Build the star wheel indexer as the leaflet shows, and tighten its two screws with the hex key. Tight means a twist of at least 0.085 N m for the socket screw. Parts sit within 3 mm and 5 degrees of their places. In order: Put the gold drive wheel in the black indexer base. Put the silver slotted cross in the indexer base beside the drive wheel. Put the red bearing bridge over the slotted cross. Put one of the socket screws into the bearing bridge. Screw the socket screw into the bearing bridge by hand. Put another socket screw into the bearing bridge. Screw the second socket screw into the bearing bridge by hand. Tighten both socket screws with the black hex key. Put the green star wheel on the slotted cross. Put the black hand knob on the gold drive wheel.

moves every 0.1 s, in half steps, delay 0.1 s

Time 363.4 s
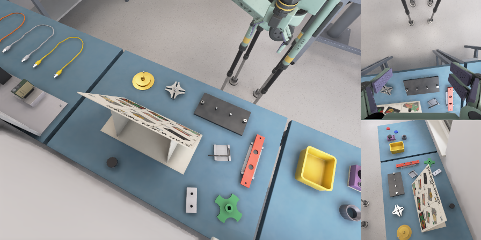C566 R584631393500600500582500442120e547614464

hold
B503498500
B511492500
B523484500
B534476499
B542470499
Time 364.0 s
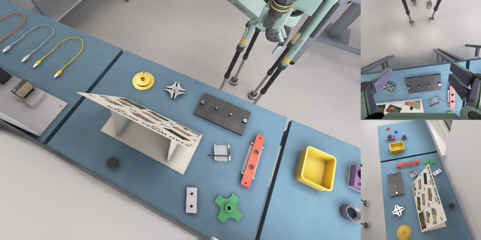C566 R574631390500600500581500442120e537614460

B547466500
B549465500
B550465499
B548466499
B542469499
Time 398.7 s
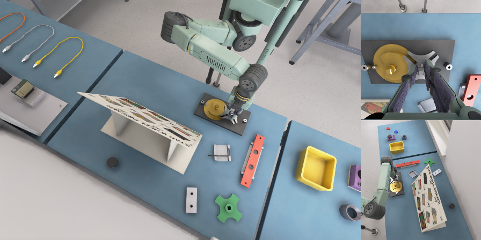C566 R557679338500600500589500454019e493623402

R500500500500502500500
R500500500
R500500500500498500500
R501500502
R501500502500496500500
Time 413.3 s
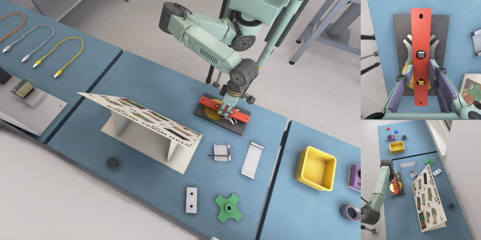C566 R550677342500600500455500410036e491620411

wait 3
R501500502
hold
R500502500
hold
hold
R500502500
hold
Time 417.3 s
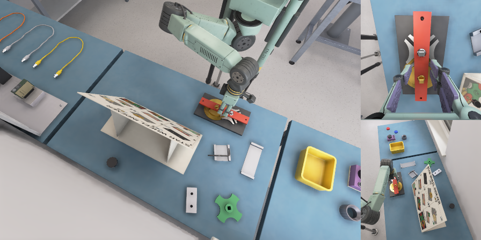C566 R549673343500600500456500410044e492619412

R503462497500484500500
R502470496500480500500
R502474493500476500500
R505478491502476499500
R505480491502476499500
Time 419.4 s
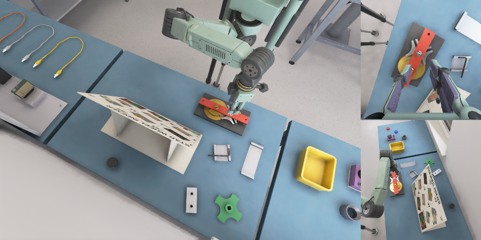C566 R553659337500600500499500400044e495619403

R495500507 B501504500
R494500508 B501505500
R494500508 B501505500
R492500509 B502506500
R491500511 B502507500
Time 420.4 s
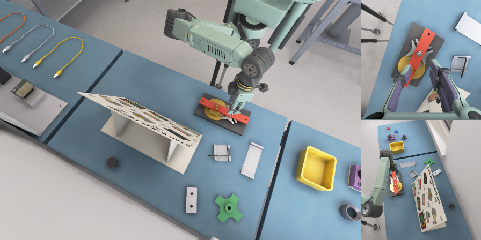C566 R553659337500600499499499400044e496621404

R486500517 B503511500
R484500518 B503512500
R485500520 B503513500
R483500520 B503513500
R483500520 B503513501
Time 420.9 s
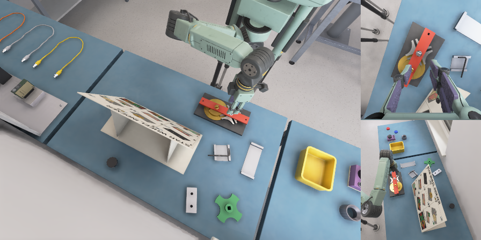C566 R553659337500600499500499400044e499623405

R482500523 B503513500
R482500523 B504514500
R481500524 B504515500
R479500525 B504515500
R481500524 B504515500
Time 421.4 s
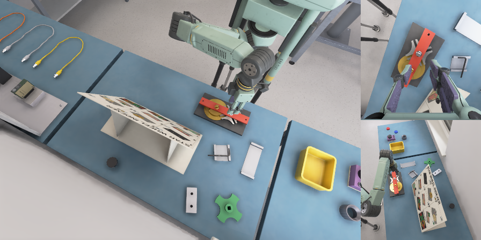C566 R553659337500600500500500400044e502626407

R479500525 B504516500
R479502525 B504516500
R479500525 B504516500
R478500526 B504516501
R478500526 B504517500
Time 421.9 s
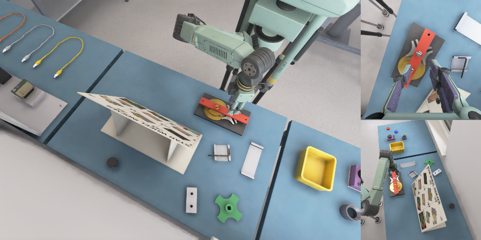C566 R553659337500600499500499400044e506629408

R479500525 B505517500
R478500526 B505517500
R476500528 B505517500
R478500526 B504517500
R478500526 B504517500
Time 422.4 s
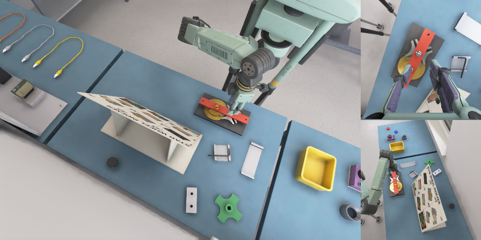C566 R553659337500600499500499400044e512633409

R478500526 B504517500
R478500526e504506533 B505517500
R477500529 B505518501
R477500529 B504518501
R479500525 B504517500
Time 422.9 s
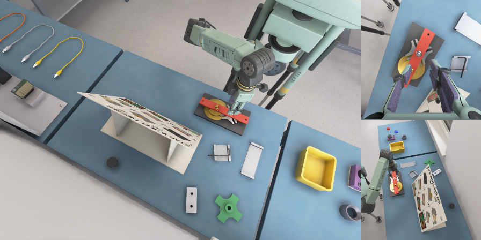C566 R553659336500600499500499400044e519637411

R479500525 B504516500
R478500526 B504516500
R479500525 B504516500
R479500525e510502531 B504516500
R479500525 B504515500
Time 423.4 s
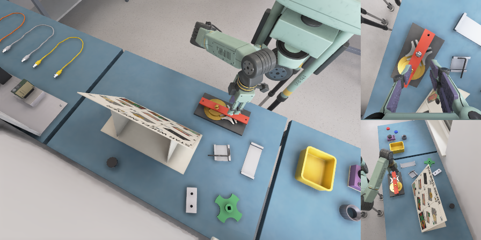C566 R553659336500600499500499400044e526640412

R481500524e514498533 B504515500
R482500523 B504514500
R481500524e513496531 B504514500
R481500521 B504514500
R484502521e513496528 B503514500
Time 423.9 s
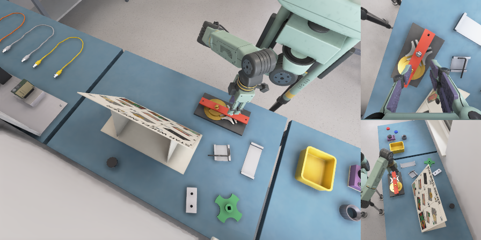C566 R553659337500600500500500400044e534640414

R484502518 B503513500
R483498520e515494524 B503512500
R484498518 B503511500
R486500517e512496521 B503511500
R487500516 B503510500
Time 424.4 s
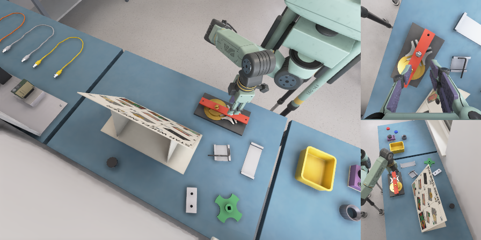C566 R553659336500600500500500400044e542640416

R487500516e513498518 B503510500
R489500515 B502509501
R490500513e510496515 B502508500
R490498513 B502508500
R489500512 B502507500
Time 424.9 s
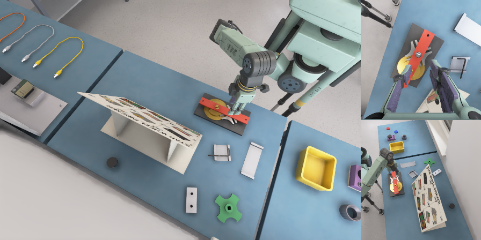C566 R553659336500600500500500400044e548640416

R492502509e508500509 B501506500
R494500508 B501505500
R494500508 B501505500
R494500505 B501504500
R495500504 B501503500
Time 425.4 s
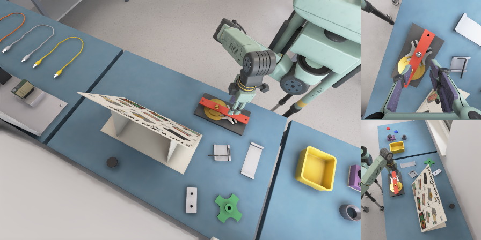C566 R553659336500600500500500400044e551641416

R498500504e507494505 B501502500
R500500503 B501502500
R498500501
R498498501
R497500503 B500501500
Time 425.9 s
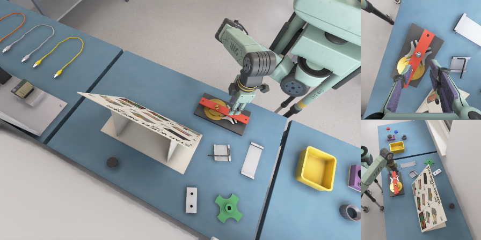C566 R553659336500600500500500400044e552640416

R498500504
R498500504 B501503500
R495500507 B501504500
R492500506e506496508 B501505500
R494500508 B501505500
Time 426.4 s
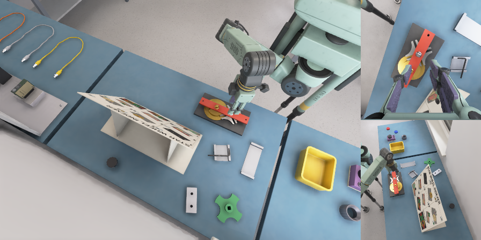C566 R553659336500600500500500400044e554640416

R493500511 B502506500
R491502511e509498511 B502507500
R489500512 B502508500
R490500513 B502508500
R489500515e510496512 B502509500
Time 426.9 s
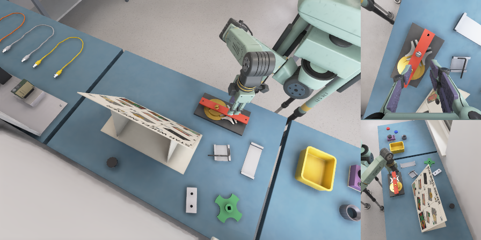C566 R553659336500600500500500400044e559641416

R487500513 B502509500
R487498516 B503510500
R487500516e513498513 B503510501
R487500516 B503510500
R486500517e513496513 B502510500
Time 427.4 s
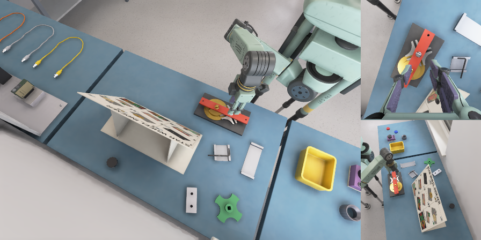C566 R553660336500600500500500400044e565640416

R486500517 B502511500
R486500517e510496512 B503511500
R487500516 B503511500
R487500516 B503510500
R486502517e512498511 B503510500
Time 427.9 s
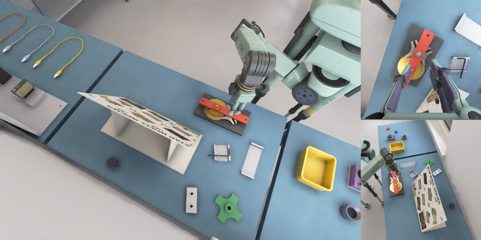C566 R553659336500600500500500400044e572640414

R487500516 B502509500
R489500515 B502509500
R489498515e509496508 B502509500
R489500512 B502509500
R489500512 B502508500
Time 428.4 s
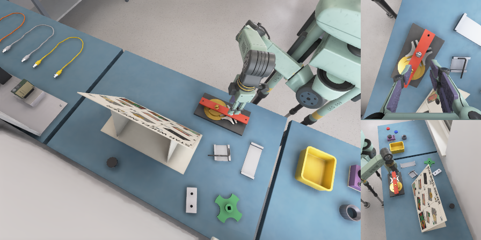C566 R553659336500600500500500400044e578640413

R490500513 B502507500
R491500511e509496505 B502507500
R492500509 B502506501
R494498508 B501505500
R495500507 B501504500
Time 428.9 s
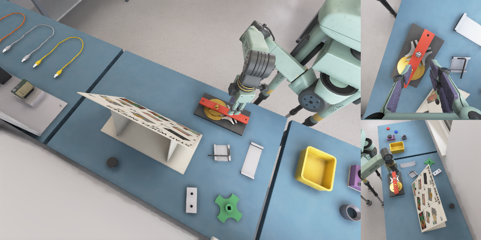C566 R553659336500600500500500400044e582640411

R497502505 B501503500
R497500503 B501502500
hold
B500501500
hold
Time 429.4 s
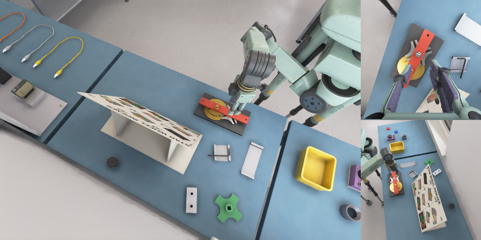C566 R553659336500600500500500400044e582640411

R500500500
hold
hold
hold
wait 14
R504500486500500500478e504478499
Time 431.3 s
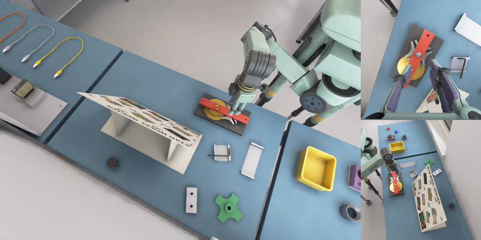C566 R553659336500600500500500400044e583640411

R507500471e508454494
R511502454e508436485
R513502440e504428476
R512502427e485442460
R510502419
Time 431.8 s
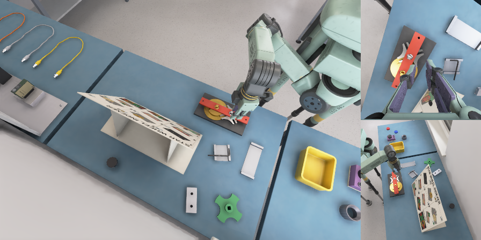C566 R556660325500600500500500400022e582625405

R506502417
R502500418
R496502420500498500500
R491504424
R484504428e472486438
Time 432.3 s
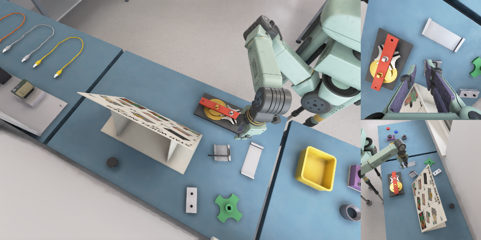C566 R556660303500600501501501400022e572619387

R476502431
R467502436
R462506435
R459508435498502501500
R459510438
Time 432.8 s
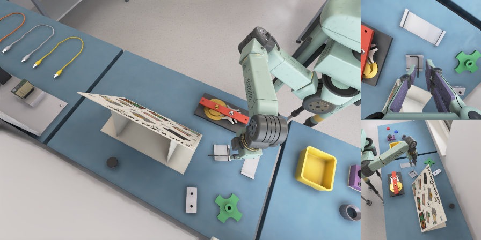C566 R549662285500600501501501400022e564618370

R456510438498502501500
R455512436
R454512432498502501500
R452512430
R453512435
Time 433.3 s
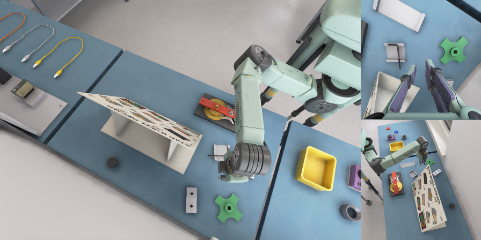C566 R537664267501600501499501400022e560621350

R453514438498502501500
R454516442
R452518446498502501500
R447526453500504503500
R444536458e504518436
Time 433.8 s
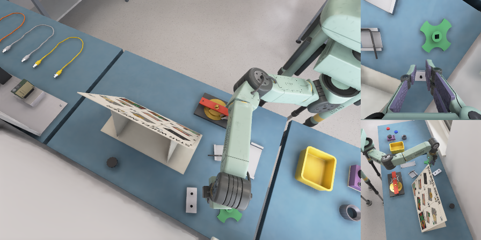C566 R524668251501600500497500400022e559626330

R443538466498502501500
R447532477498502501500
R459528485
R471520487500502503500
R485512494
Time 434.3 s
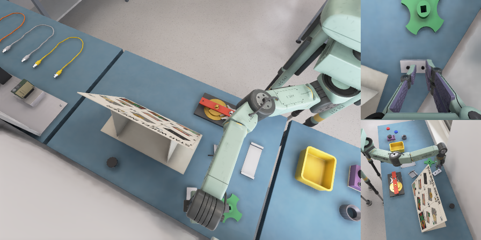C566 R512677244501600500495500400022e561631317

hold
hold
hold
hold
hold
hold
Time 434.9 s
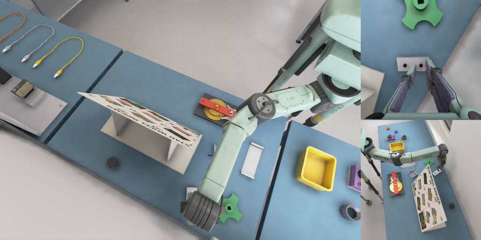C566 R510678243500600500494500400022e561632316

R497502500500500500496
R497506500
R497510500
R496512501
R494512499
R494512499
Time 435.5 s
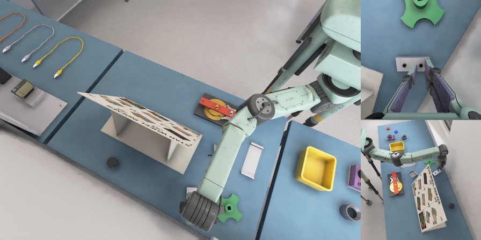C566 R510680243500600500494500400018e561633316

R496510498
R497508500
hold
hold
hold
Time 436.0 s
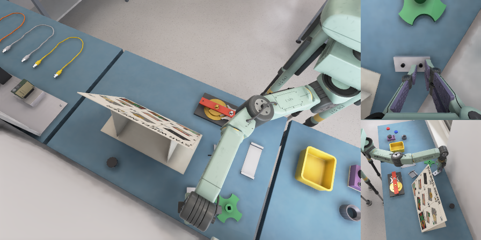C566 R509682243500600500494500400018e561634316

hold
R498500501
R498502501
hold
R500502500
R500502500
hold
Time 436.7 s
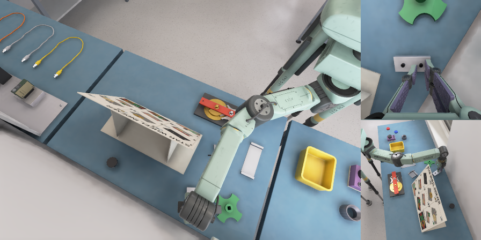C566 R509682243500600500494500400018e561634316

R500502500
R500502500
R500504500
hold
R498502501
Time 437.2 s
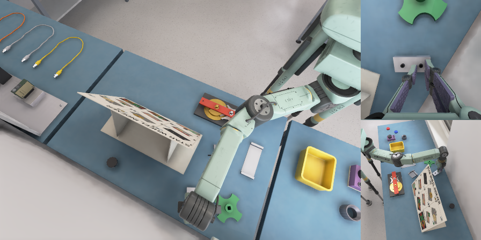C566 R509683243500600500494500400018e560634316

hold
R500502500
hold
R502504499
hold
